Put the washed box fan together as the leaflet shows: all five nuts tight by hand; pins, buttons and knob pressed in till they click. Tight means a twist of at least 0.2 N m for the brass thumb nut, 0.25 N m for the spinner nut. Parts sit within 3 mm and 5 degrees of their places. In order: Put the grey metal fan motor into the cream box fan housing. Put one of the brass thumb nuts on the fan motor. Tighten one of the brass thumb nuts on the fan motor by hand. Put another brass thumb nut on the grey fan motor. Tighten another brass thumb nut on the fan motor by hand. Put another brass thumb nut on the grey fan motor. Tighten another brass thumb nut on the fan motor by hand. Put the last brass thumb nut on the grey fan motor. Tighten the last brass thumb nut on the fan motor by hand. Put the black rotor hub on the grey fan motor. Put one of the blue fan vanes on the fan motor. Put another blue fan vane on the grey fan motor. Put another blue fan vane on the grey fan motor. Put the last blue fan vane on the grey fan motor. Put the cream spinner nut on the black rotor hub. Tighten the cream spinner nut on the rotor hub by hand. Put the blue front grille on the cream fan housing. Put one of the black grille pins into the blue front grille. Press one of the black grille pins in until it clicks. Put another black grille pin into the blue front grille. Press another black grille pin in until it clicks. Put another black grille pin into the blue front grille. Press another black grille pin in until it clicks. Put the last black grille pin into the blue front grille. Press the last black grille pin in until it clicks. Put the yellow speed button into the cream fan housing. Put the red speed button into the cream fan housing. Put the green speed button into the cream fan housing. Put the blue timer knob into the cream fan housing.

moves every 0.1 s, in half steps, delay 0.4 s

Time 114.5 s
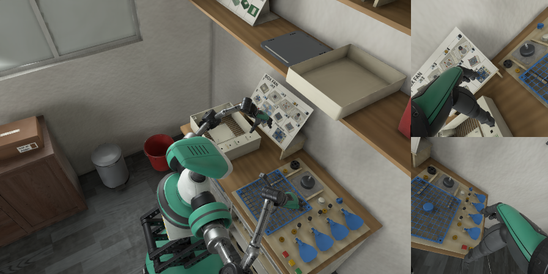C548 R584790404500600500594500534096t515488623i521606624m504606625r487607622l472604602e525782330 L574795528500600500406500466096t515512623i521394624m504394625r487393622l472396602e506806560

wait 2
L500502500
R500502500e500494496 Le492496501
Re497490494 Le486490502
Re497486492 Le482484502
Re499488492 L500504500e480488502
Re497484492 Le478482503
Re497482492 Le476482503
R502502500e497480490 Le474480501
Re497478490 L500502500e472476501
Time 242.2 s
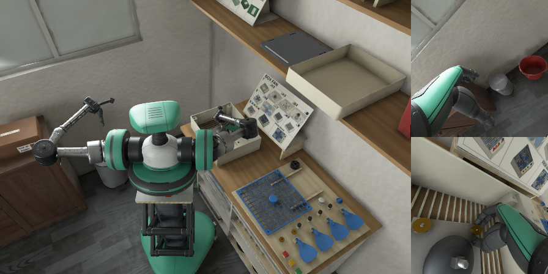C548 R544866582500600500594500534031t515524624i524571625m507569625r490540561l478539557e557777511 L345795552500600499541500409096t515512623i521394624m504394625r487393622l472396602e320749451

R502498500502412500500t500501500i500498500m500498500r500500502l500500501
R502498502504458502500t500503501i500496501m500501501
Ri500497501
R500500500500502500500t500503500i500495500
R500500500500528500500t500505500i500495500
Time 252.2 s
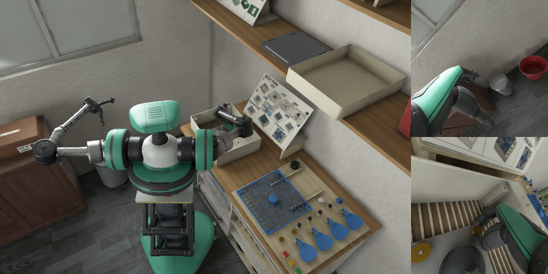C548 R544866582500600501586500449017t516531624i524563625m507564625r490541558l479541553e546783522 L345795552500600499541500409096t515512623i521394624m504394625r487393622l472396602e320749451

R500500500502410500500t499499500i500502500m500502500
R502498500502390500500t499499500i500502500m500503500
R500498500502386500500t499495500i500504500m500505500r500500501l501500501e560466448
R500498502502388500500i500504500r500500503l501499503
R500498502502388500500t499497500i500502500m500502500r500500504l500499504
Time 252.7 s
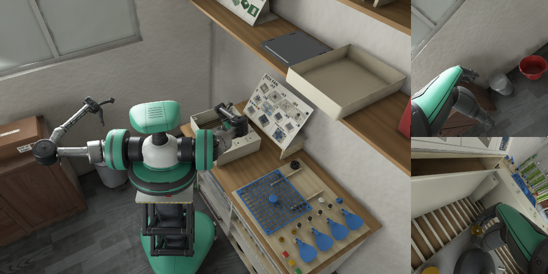C548 R544866581500600500588500453022t517528624i524566626m506565625r490541559l478540554e547782521 L345795552500600499541500409096t515512623i521394624m504394625r487393622l472396602e320749451

R500500500502388498500l500499504
R500498500502388500500t499502500i500498500m500498500r500500504l500500503e549476424
R500498500502388500500t500506499i499497499
R502498500502396500500t500502500i500498500
R502498500502434500500t500504500i500496500m500495500
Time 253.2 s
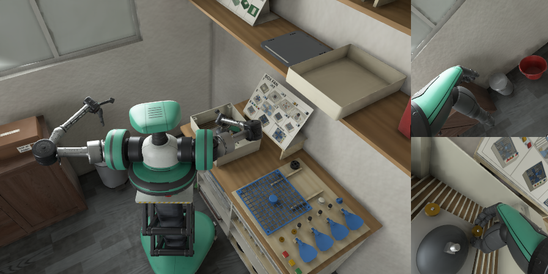C548 R544866581500600499585500553031t516524624i524570625m506570625r490540563l478539558e562776505 L345795552500600499541499409096t515512623i521394624m504394625r487393622l472396602e320749451

hold
R500498502502498502500t500504500i500495500m500495500
R500498502502510502500t500504499i499498500m500498499
R500500500500548502500t501516495i499494498m500493497r500500498l500500498e489502527
R500500500498590502500t503527490i498489496m499488494r500500497
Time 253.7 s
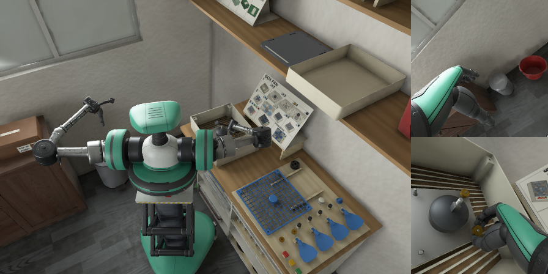C548 R544866581501600500531500595021t515528624i524565625m506565626r490540566l479539559e568772493 L345795551500600499541500409096t515512623i521394624m504394625r487393622l472396602e320749451

R500500502498610500500t503526490i498488495m499487494l501500497
R500500502498612500500t504528489i498487495m499486494r500500497
R500498500498612500500l501501498e447520577
R500500498498614498500i498488496r499500497l500500498
R500500498498614498500r499500497l500500498
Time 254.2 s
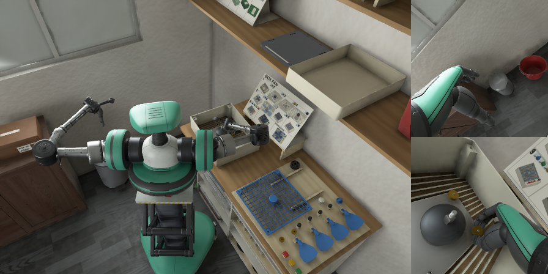C548 R544866581499600500576501565017t515531624i524563625m506564625r491540563l479539557e564775502 L345795551500600499541500409096t515512623i521394624m504394625r487393622l472396602e320749451

R500500498498612500500e439528558
R500500498498612500500r500501497l500501498
R498500498498604500500t502521492i498490497m500491496r500501498
R498500496498562502500t500507498i499497499m500497499r500500501l501500500
R498500496498512502500t500499500i500501500m500501500l500499501
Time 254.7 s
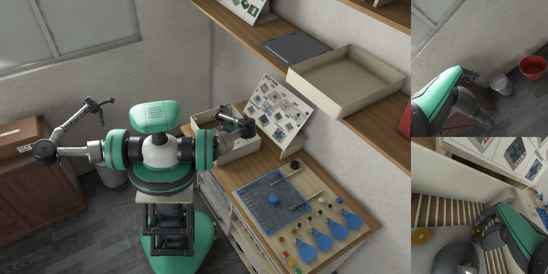C548 R544866582500600501595500468017t516531624i524563625m505563624r490540559l479540554e549781519 L345795552500600499541500409096t515512623i521394624m504394625r487393622l472396602e320749451

R500500498500454500500t499499500m500502500
R500500498502408500500t499499500i500501500m500502500l500500501e551472470
R500498500502388500500t499498500i500502500m500502500
R500498500500388498500t499497500i500504500m500504500
R500498500502388498500m500502500
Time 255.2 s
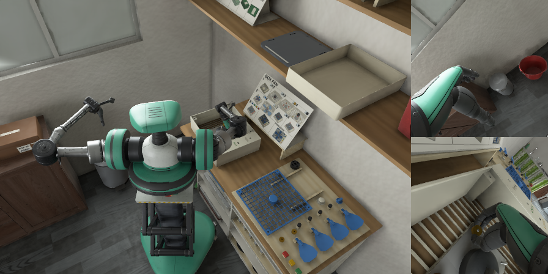C548 R544866582500600500578500437021t517529624i524565625m505565625r490540559l478540554e543784523 L345795552500600499541500409096t515512623i521394624m504394625r487393622l472396602e320749451

R500498500502388500500t500497500m500501500r500500502l500500501e558470432
R500498500502388500500m501501500r500500503l501499503
R500498500502388500500t500498500r500500503l501499504
R500500498502386500500r500501503
R500498500502394500500i499501500r500500502l500500502e531480438
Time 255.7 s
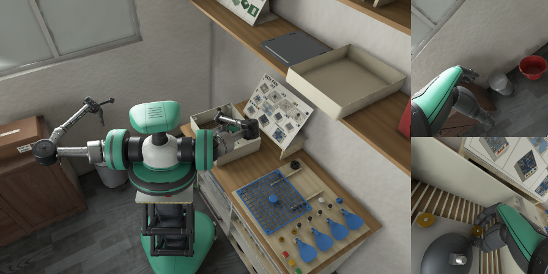C548 R544866581500600500594500534028t516525624i524569625m505568625r490540560l478540554e559777509 L345795552500600499541500409096t515512623i521394624m504394625r487393622l472396602e320749451

R502496500502434500500t499500500r500500502
R502496502502476502500l500500501
Rr500500501
hold
Rt500502500i500498500m500499500
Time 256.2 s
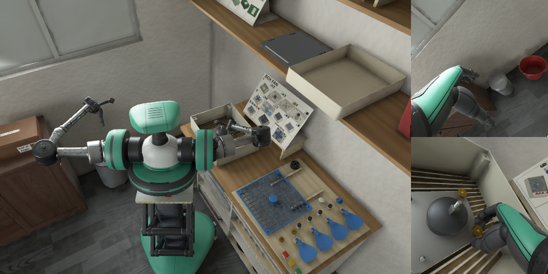C548 R544866581501600500532500595031t515524624i524570625m506569625r490540565l479539559e568772494 L345795551500600499541500409096t515512623i521394624m504394625r487393622l472396602e320749451

R500500500t500504500i500493500m500496500
R498500500500502500500t500504500i500496500
R498500500t500504500i500496500m500496500
R498500500500510500500t500499500i500496500m500496500
R500500500500548500500
R500500500498588500500t501511498i500497499m500497499r500500499l500500499
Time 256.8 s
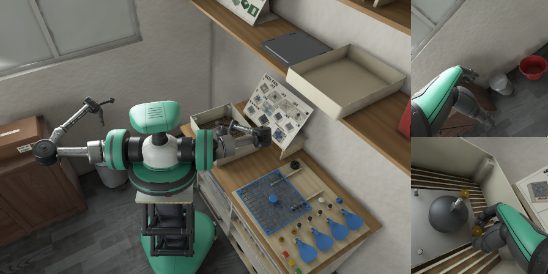C548 R544866581500600500531500595024t515527624i523565625m506566625r490540566l479539559e568772493 L345795551500600499541500409096t515512623i521394624m504394625r487393622l472396602e320749451

R500502498498608500500t503523493i499492496m500492496r500500497l501500497e464516569
R500502498498612500500t504530489i498487495m499487494
R500500498498614500500m499486494r500500497l501501497
R502500498498614500500i498487495m499485493r500500497e444522571
R502502496498612500500t502527489i498486495l500500498
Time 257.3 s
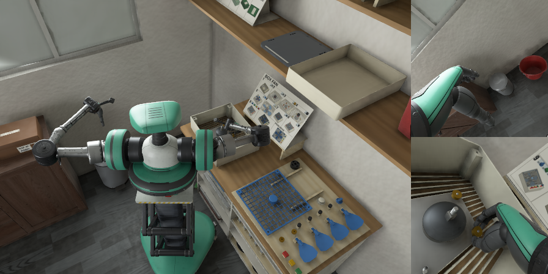C548 R544866581499600500575500566018t515530624i524562625m506564625r490540564l479539558e564775502 L345795551500600499541500409096t515512623i521394624m504394625r487393622l472396602e320749451

R500502496498612500500m500485494r500500497l500500498
R500502496496612500500
R499502494496602500500t501521493i497490497m499489496l500500499e443524541
R497502494498562500500t500508498i499497499m499496498r500500501
R498502496500512500500t499500500i500501500m499501500l500500501
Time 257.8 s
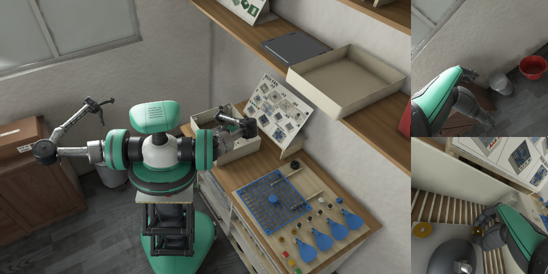C548 R544866582500600501595501467016t516531624i525561624m506563624r490540560l479540554e549781519 L345795552500600499541500409096t515512623i521394624m504394625r487393622l472396602e320749451

R500502496500454500500t500499500m500502500
R500500498500408500500t499499500i500501500m500502500
R500500500502388500500t499499500i500502500m500503500e559468457
R500500502502384500500t498498499i500504500m500503500
R500498502502386500500t499497499
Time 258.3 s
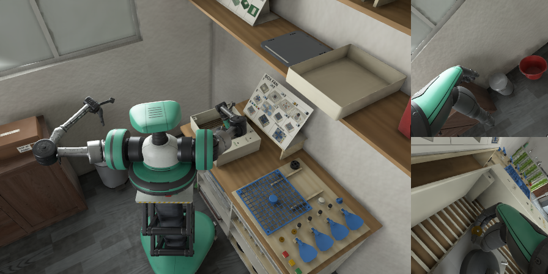C548 R544866581500600500572500431020t517528624i525563625m506564625r490540560l479540554e544784523 L345795552500600499541500409096t515512623i521394624m504394625r487393622l472396602e320749451

R498498500502386500500r500500502l500500501
R498498500502386500500t500498500i499502500m500501500l500500502e554476427
R498496500502386500500t499501501i499501501m500500501r500500506l501499505
R498496500502386500500t500504500i499499500m500499500r500500504
R498498500502394500500t500501500i500499500m500499500r500500503e529482440
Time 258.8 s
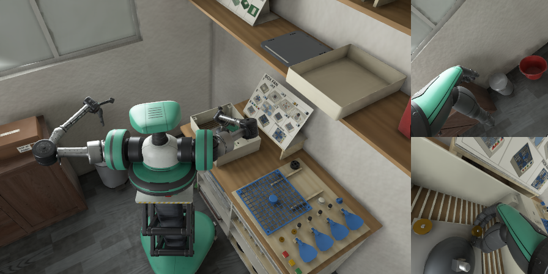C548 R544866581500600500597500523027t516525624i525567625m506568625r490540560l478540554e559777509 L345795552500600499541500409096t515512623i521394624m504394625r487393622l472396602e320749451

R498498500502434500500t500505500i500495500m500495500l500500501
Rt500509500
Rt500499500i500495500m500496500
R500500500502506500500i500495500m501500500
R500500500502534500500t501507498i499497499m500497499
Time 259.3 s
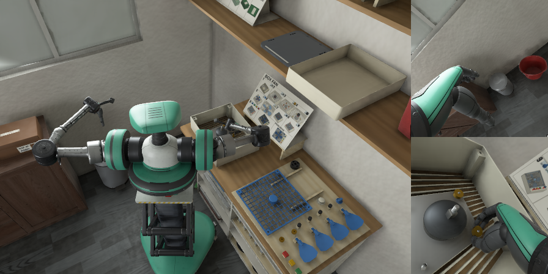C548 R544866581500600499535501593026t515526624i524567625m506567625r490540566l479539559e568772494 L345794551500600499541500409096t515512623i521394624m504394625r487393622l472396602e320749451

R500500500500562502500t501520495i498493497m500492497r500500498l500501498
R500500500500576502500t502526492i498489496m499489495r500500497l501500497
R502500500498580500500t503527491i498487496m499487495l501500497e472512554
R502500500498580500500t504529489i498486495m499486494r500500497l501500497
R502500500498580498500t504530488i497485494m500485493r500500497
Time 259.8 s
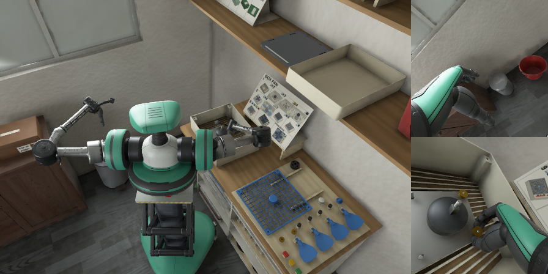C548 R544866581500600500547500588020t515528624i524562625m506564625r490540566l479539560e567773497 L345795552500600499541500409096t515512623i521394624m504394625r487393622l472396602e320749451

R502500498498580500500r500500497l500500498e460512555
R502500498498580500500t503523492i498490496m500489495r500500497l500500498
R500500496498578500500t503524491i498489496m499488495l500500498
R500500496498578500500t504527490i498488496m499487494r499501497l500501498
R500502496498578500500t504530488i497486495m499485493
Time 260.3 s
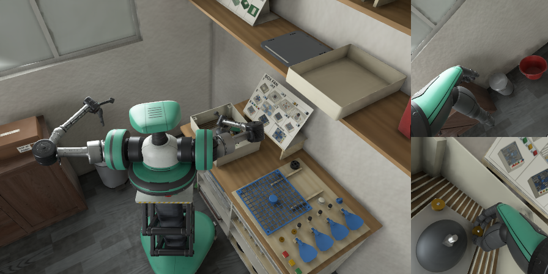C548 R544866582500600500594500534017t514530624i524561625m506563625r491540561l479539555e558777510 L345795552500600499541500409096t515512623i521394624m504394625r487393622l472396602e320749451

R499502494498580500500l500501499e458518535
R499500494498580500500r500501499l500501499
R498500496498572502500t502523492i498489496m499489495
R498502496498542502500t500508498i499496499m500496499
R498500496500504500500t500499500i500501500m500501500r500499501l500499501
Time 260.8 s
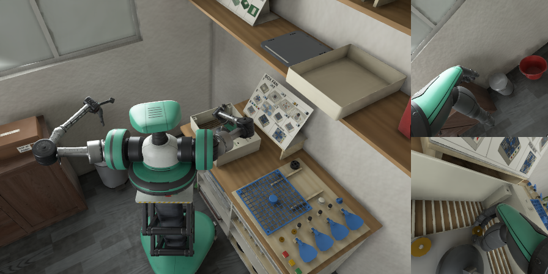C548 R544866582500600501592500461017t516530624i524561625m506563625r490541557l479540552e547782521 L345795552500600499541500409096t515512623i521394624m504394625r487393622l472396602e320749451

R498500498502452500500t500499500i500501500
R500500500502410500500t499499500i500502500m500502500e548474468
R500500502502390500500t499499500i500501500m500503500
R500498502502388500500t499496500i500505500m500506500r500500501l501500501
R500498502502388500500r500500503l501499502e557470443
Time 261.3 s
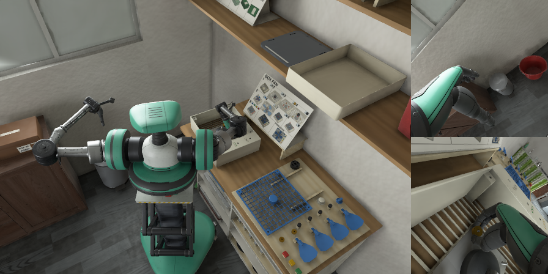C548 R544866581500600500573500431021t517528624i524563625m506564625r490541557l478541552e544784523 L345795552500600499541500409096t515512623i521394624m504394625r487393622l472396602e320749451

R500498502502388500500m500502500r500499504l501499505
R498498502502388500500i499501500
R498498500502386500500r500501504l500500503
R500498500502386500500r500501504l500500502e540478429
R500498500502394500500l500500502
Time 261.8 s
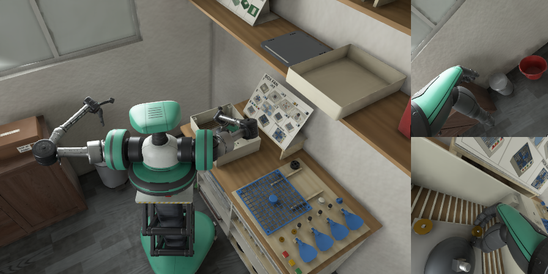C548 R544866581500600500597500524030t516524624i524569625m506570625r490540560l479539554e559776509 L345795552500600499541499409096t515512623i521394624m504394625r487393622l472396602e320749451

R500496500504434500500
R502498502504476500500
R500498502
hold
Rt499503500i500497500m500498500
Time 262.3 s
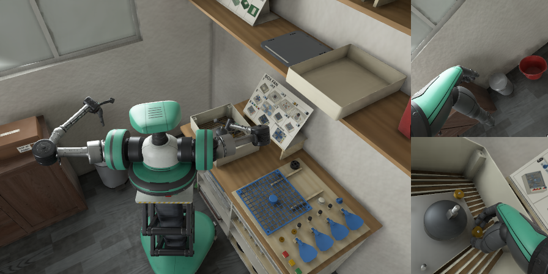C548 R544866581500600500532500595031t516523624i523569625m506570625r490540566l479539559e568772494 L345795551500600499541500409096t515512623i521394624m504394625r487393622l472396602e320749451

R500500496t499509500i500492500m500493500
R499500494498502500500t500507500i500494500m500495501
R500500496498504500500t501508498i500498499m500498499r500500499l500500499
R500500498500508500500t502516494i499495497m500494496r500500497l500500498
R500500498500534500500t503526490i498489496m500488494l501500497
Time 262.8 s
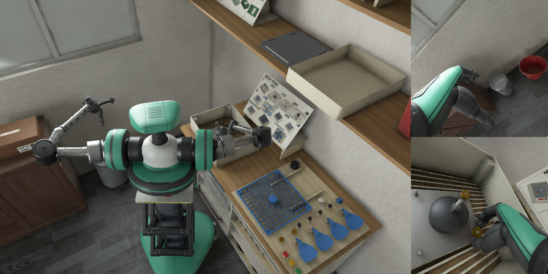C548 R544866581500600501530499595028t515525624i523568625m506568625r490540566l479539559e568772493 L345795552500600499541500409096t515512623i521394624m504394625r487393622l472396602e320749451

R500500500500564502500t502525490i498488496m500487495r500500497
R500498502500578500500t502525490i498486496m499485495r500500497l501501498e478508549
R502498500500580500500t502526490r500500497l501501498
R502500500498578500500m499485494r500500497l500500498
R502500498498578500500r500500497l500500498
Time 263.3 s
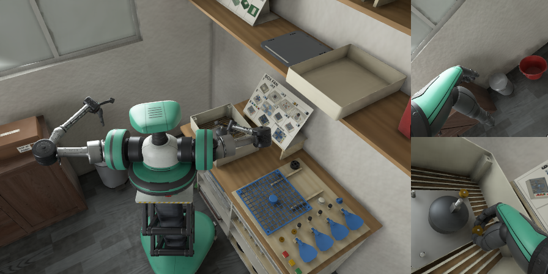C548 R543866580500600500547500588017t516532623i523564624m506566624r490540563l479539557e567773496 L345795551500600499541500409096t515512623i521394624m504394625r487393622l472396602e320749451

R502500496498580500500e462514553
R502500496498580500500t501527489r500501498l500501498
R502500496498580500500
R499502494498580500500
R499502494498580500500t505527489r499501499l500501499e458518539
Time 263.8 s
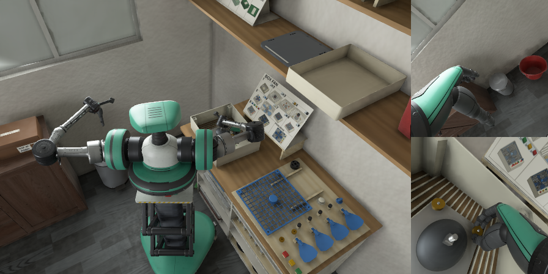C548 R544866581500600501594500534017t516532624i523562625m506565625r490540558l479540553e558777510 L345795552500600499541500409096t515512623i521394624m504394625r487393622l472396602e320749451

R499502494498578502500
R500500496498578502500
R499502494498574502500t508520493i498492497m500488495r500501499
R498502496498548500500t505507498i499498499m500495498r500501500
Rt503499500i500502500m499500500r500499500
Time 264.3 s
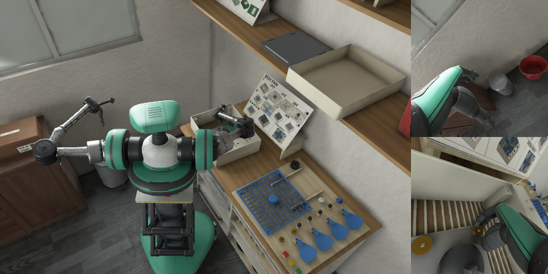C548 R544866581500600501589500455016t509533623i524561624m506566625r490542556l478541551e548782520 L345795552500600499541500409096t515512623i521394624m504394625r487393622l472396602e320749451

R500498498502490500500t504498501i500503501m499500500
Rt504498501i500504501m500501500
Rt503498500i499503500m500501500
Rt503495500i499505500m500504500r500500502l500499501
Rt505494501i499506500m500503500
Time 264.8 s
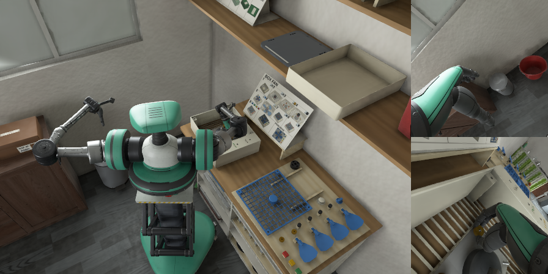C548 R544866580501600500568499427018t506531623i525561624m506568625r490542556l478542551e543785523 L345795552500600499541500409096t515512623i521394624m504394625r487393622l472396602e320749451

Ri500504501m501500500r500499505l501498505
Rt503498501l501499504
R500498500500498500500t502500500m500499500
R500498500500476500500r500500502l500500502
R500500502500434500500r500500502
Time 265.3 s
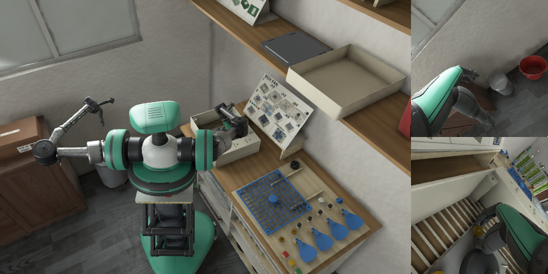C548 R544866580501600501572500430031t512524624i524569625m506571625r490541558l478541552e543785523 L345795552500600499541500409096t515512623i521394624m504394625r487393622l472396602e320749451

R500500502500402500500r500500502l500500502
R500498500502392500500r500500502l500500502e557468453
R500498500502390500500r500500502
R500498500502390498500r500500502
R498500500500412498500l501500501
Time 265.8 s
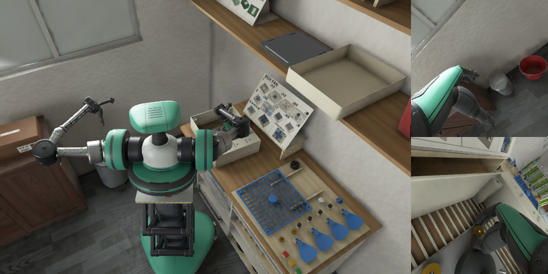C548 R544866581500600500594500466030t515524624i524570626m506570625r490540563l478539557e550782518 L345795552500600499541499409096t515512623i521394624m504394625r487393622l472396602e320749451

R498500498500454500500
R500500500
hold
hold
hold
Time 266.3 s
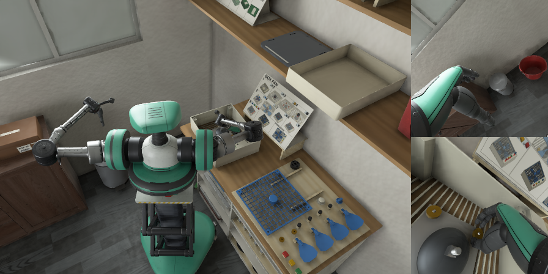C548 R544866580500600500589500545031t515524624i524570626m506570625r490540566l479539560e561777506 L345795551500600499541500409096t515512623i521394624m504394625r487393622l472396602e320749451

hold
R502500500
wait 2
R502492500t500499501i500502500m500502500
R502484500t500498501
R500478500
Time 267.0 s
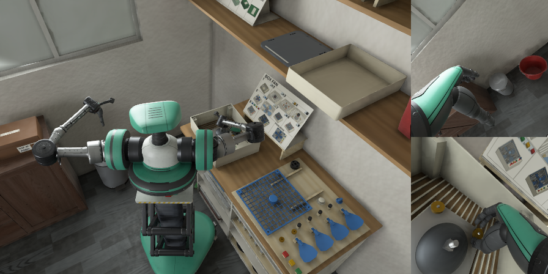C548 R544866581500600500589500545031t515523624i524570626m506570625r490540566l479539560e561777506 L345795552500600499541500409096t515512623i521394624m504394625r487393622l472396602e320749451

R500480500e504488498
R500488500t500500499e502490500
hold
hold
hold
R495500495
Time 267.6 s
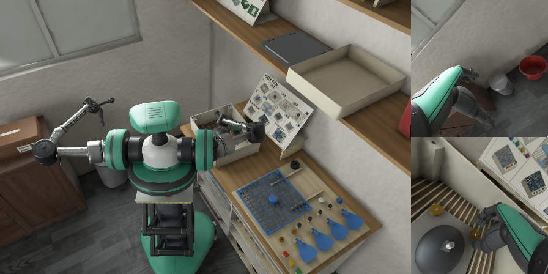C548 R544862581500600500589500545035t515521625i524572626m506572625r490540566l479539560e562775505 L345795551500600499541500409096t515512623i521394624m504394625r487393622l472396602e320749451

R493500489
hold
hold
hold
R500502498
R498504498
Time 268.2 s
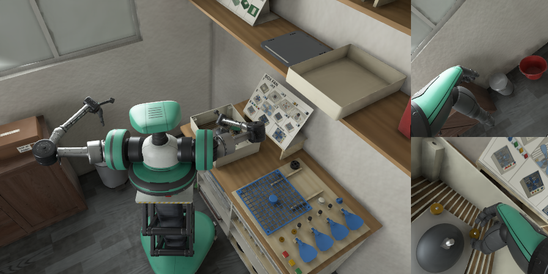C548 R543862579500600500589500545035t515521624i524572626m506572625r490540566l479539560e563775504 L345795552500600499541500409096t515512623i521394624m504394625r487393622l472396602e320749451

R498508498
R500508500
R500508500
R500510500
R500510500
R500508500
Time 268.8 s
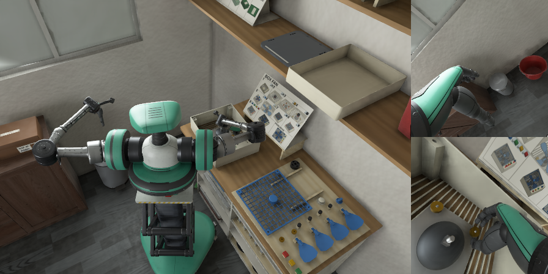C548 R543863579500600500589500545035t515521624i524572626m506572625r490540566l479539560e562775504 L345795552500600499541500409096t515512623i521394624m504394625r487393622l472396602e320749451

R500506500
hold
hold
hold
R502500500t500505500i500493500m500495500
